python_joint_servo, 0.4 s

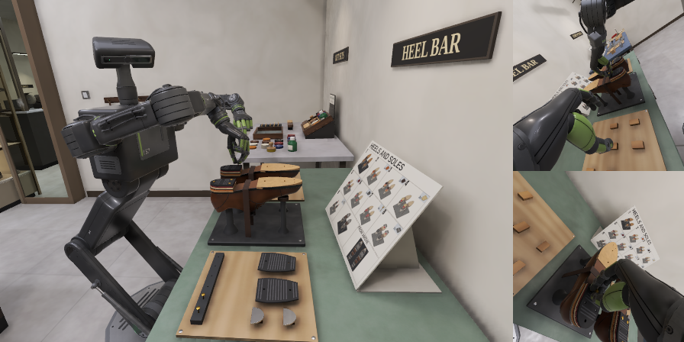R joints 106 1 -91 105 72 -98 84, 394 71 1007, 0 -28 -96, 97 23 -7, 0, tips 15 39 124, 24 53 125, 6 53 125, -10 40 64, -22 39 57. L joints 74 111 -69 126 142 -52 -57, 314 318 1032, 19 -29 -94, -51 79 -34, 67, tips 15 -6 124, 24 -88 126, 7 -87 126, -10 -41 66, -22 -39 59. Torso joints 380. Base. Camera 771 -802 1285, -31 89 -32, 95 32 -4
right.servo_j([1.855, 0.015, -1.591, 1.836, 1.253, -1.718, 1.462])
right.gripper.move(0.000)
right.move_thumb(0.015, 0.039, 0.124)
right.move_index(0.024, 0.053, 0.125)
right.move_middle(0.006, 0.053, 0.125)
right.move_ring(-0.010, 0.040, 0.064)
right.move_little(-0.022, 0.039, 0.057)
left.servo_j([1.291, 1.938, -1.207, 2.195, 2.484, -0.903, -0.989])
left.gripper.move(0.067)
left.move_thumb(0.015, -0.006, 0.124)
left.move_index(0.024, -0.088, 0.126)
left.move_middle(0.007, -0.087, 0.126)
left.move_ring(-0.010, -0.041, 0.066)
left.move_little(-0.022, -0.039, 0.059)
torso.move(0.380)
base.move(0.000, 0.000, 0.000)

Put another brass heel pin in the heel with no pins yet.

right.gripper.move(0.012)
right.move_thumb(0.015, 0.034, 0.124)
right.move_index(0.024, 0.060, 0.125)
right.move_middle(0.006, 0.060, 0.125)
right.move_ring(-0.010, 0.040, 0.066)
right.move_little(-0.021, 0.039, 0.059)
left.gripper.move(0.066)
left.move_thumb(0.015, -0.007, 0.124)
left.move_middle(0.007, -0.088, 0.126)
left.move_little(-0.021, -0.040, 0.059)
